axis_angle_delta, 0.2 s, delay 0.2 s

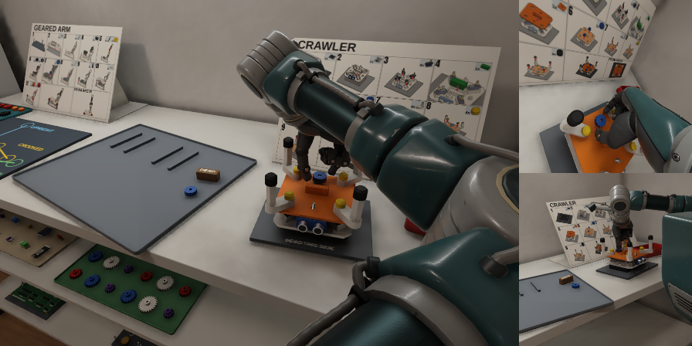R 591 16 86, 0 1 -100, 89 -45 0, 21, tips 15 22 124, 15 72 125, 6 44 73, -10 41 63, -21 39 58. Camera 171 -230 377, 62 59 -53, 68 -73 -1

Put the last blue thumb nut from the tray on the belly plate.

position: -1.7 2.5 6.5; rotation: -0.02 0.00 1.00 12.1; thumb: 0.0 0.0 0.0; index: 0.0 0.0 0.0; middle: 0.0 0.0 0.1; ring: 0.0 0.0 0.2; little: 0.0 0.0 0.2
